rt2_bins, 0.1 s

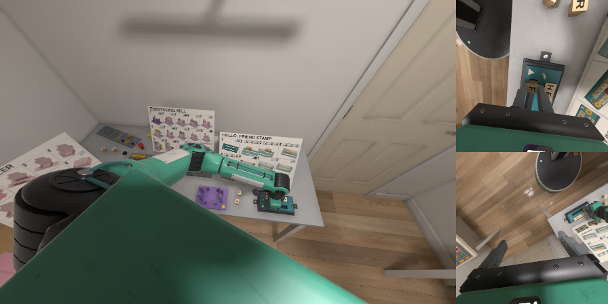R 406 -412 494, 0 0 -100, 0 100 0, 110. L 462 -18 52, -2 -1 -100, 93 36 -3, 23. Base. Head 29 52. Camera 121 34 822, 54 30 -78, 48 -88 0

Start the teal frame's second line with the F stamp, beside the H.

0 128 128 128 128 128 128 0 128 128 126 128 128 128 255 128 128 128 128 128
